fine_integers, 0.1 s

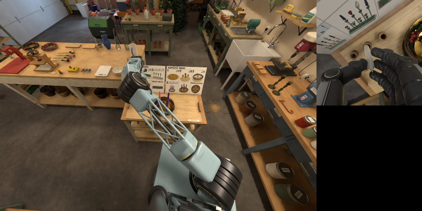R 723 570 178, 0 0 -100, -44 -90 -1, 11, tips 0 -15 174, 30 12 176, 0 19 178, -30 12 176. Camera 11 221 964, 55 13 -83, 23 -97 0
72312,57023,17803,-30543,7135,-3,1071,0,-1533,17364,3034,1180,17559,0,1867,17796,-3034,1177,17557

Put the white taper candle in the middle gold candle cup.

70031,53701,21066,-30569,7215,-29,0,0,-937,17113,3034,1074,17528,0,827,17479,-3034,1071,17525
